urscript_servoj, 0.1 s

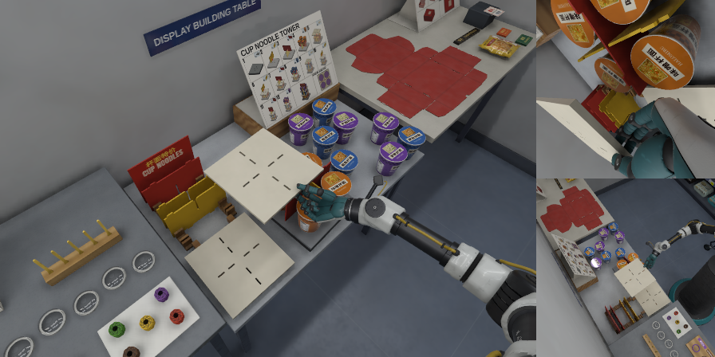R joints -10 49 93 107 -23 112, 504 -403 254, 85 42 30, 32 4 -95, 5, tips 16 35 124, 24 56 125, 6 54 125, -10 40 64, -21 38 55. Torso joints 430. Base. Camera 188 -7 975, 45 -40 -80, -67 -74 0
servoj([-0.1667, 0.8630, 1.6256, 1.8652, -0.3938, 1.9474])
rq_move(240)
set_thumb([0.016, 0.035, 0.124])
set_index([0.024, 0.056, 0.125])
set_middle([0.006, 0.054, 0.125])
set_ring([-0.010, 0.040, 0.064])
set_little([-0.021, 0.038, 0.055])
set_torso([0.430])
set_base([0.000, 0.000, 0.0000])

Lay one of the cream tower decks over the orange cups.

servoj([-0.1623, 0.8662, 1.6126, 1.8958, -0.3988, 1.9205])
rq_move(255)
set_thumb([0.016, 0.046, 0.120])
set_index([0.023, 0.051, 0.123])
set_middle([0.005, 0.050, 0.123])
set_little([-0.020, 0.038, 0.055])
set_base([-0.009, -0.019, 0.0000])
